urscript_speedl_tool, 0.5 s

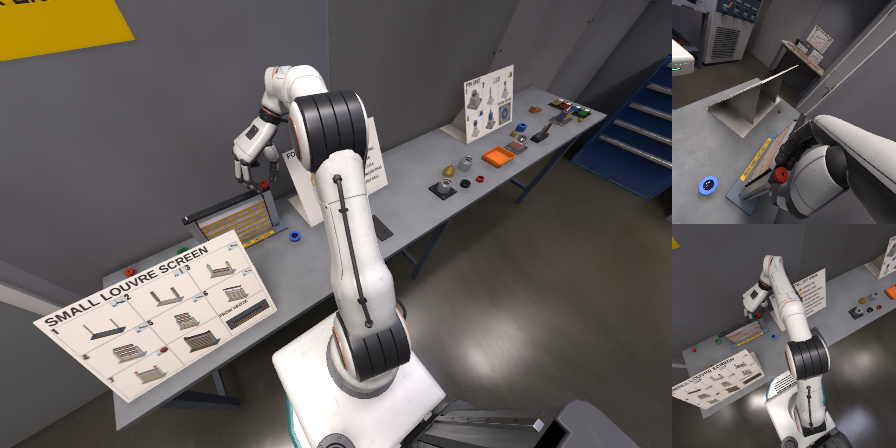R -236 544 601, 0 100 1, -78 0 -62, 34, tips 21 39 176, 34 94 178, 9 95 178, -14 57 94, -30 55 85. Base. Head -34 52. Camera 778, 0 79 62, 100 0 0

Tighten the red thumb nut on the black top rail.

speedl(in_tool([0.000, 0.000, -0.001, -0.01, 0.00, -0.07]), a=5)
rq_move(195)
set_thumb([0.000, 0.003, 0.000])
set_index([-0.001, -0.005, 0.000])
set_middle([0.000, -0.005, 0.000])
set_ring([0.000, 0.000, 0.000])
set_little([0.000, 0.000, 0.000])
set_base([0.000, 0.000, 0.000])
set_head([0.00, 0.00])
